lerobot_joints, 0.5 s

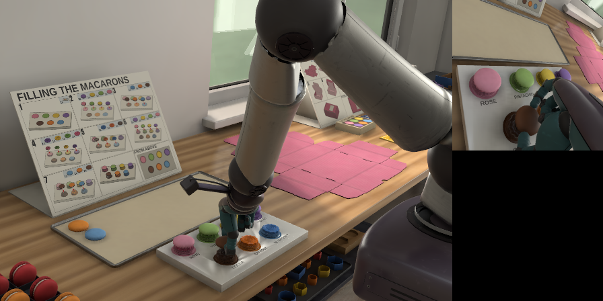R joints -57 57 -44 122 -26 0 104, 460 32 46, 0 0 -100, 70 -71 0, 25, tips 16 20 107, 16 74 108, 7 45 66, -10 41 59, -21 40 53. Torso joints 730. Camera -111 797 599, 57 -74 -34, -77 -63 7
{"j1.pos": -57.2, "j2.pos": 57.4, "j3.pos": -44.0, "j4.pos": 122.5, "j5.pos": -26.1, "j6.pos": 0.0, "j7.pos": 104.3, "grip.pos": 26, "thumb_x.pos": 16.1, "thumb_y.pos": 19.9, "thumb_z.pos": 106.5, "index_x.pos": 16.3, "index_y.pos": 74.3, "index_z.pos": 107.6, "middle_x.pos": 6.6, "middle_y.pos": 44.7, "middle_z.pos": 65.7, "ring_x.pos": -10.2, "ring_y.pos": 40.9, "ring_z.pos": 58.9, "little_x.pos": -21.3, "little_y.pos": 40.4, "little_z.pos": 53.4, "t1.pos": 730.4}

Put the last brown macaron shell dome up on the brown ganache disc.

{"j1.pos": -57.4, "j2.pos": 58.4, "j3.pos": -43.7, "j4.pos": 122.4, "j5.pos": -25.7, "j6.pos": -0.4, "j7.pos": 104.6, "grip.pos": 21, "thumb_x.pos": 16.0, "thumb_y.pos": 21.6, "thumb_z.pos": 105.9, "index_x.pos": 16.2, "index_y.pos": 72.0, "index_z.pos": 106.6, "middle_x.pos": 6.6, "middle_y.pos": 44.7, "middle_z.pos": 65.6, "ring_x.pos": -10.2, "ring_y.pos": 41.9, "ring_z.pos": 57.9, "little_x.pos": -20.7, "little_y.pos": 39.7, "little_z.pos": 53.9, "t1.pos": 730.4}
